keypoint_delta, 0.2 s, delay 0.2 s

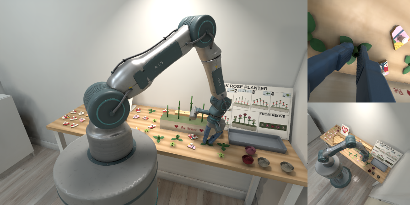R 283 582 746, -17 99 4, -96 -17 24, 13. Base. Camera 600, -1 41 91, 100 2 0

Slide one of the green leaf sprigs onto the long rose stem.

R502463501488497502511502493 B500500500
